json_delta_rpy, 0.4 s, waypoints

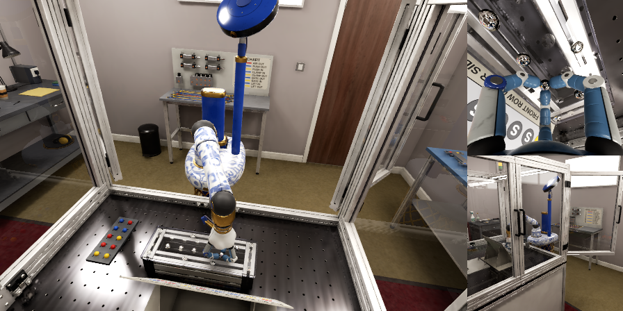R 648 159 938, 0 0 -100, -38 93 0, 16, tips 0 -17 132, 14 8 133, -12 7 132. Base. Camera 1169 209 1682, -85 -5 -52, -9 100 5

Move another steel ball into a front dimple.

{"arm": {"position": {"x": 0.4, "y": 0.1, "z": -0.9}, "grip": 0.08, "thumb": {"thumb_x": 0.0, "thumb_y": 1.7, "thumb_z": -1.1}, "index": {"index_x": -3.5, "index_y": -2.0, "index_z": -2.2}, "middle": {"middle_x": 3.6, "middle_y": -2.4, "middle_z": -1.9}}, "base": {"forward": 0.2, "left": 0.0, "turn_left": 0.0}}
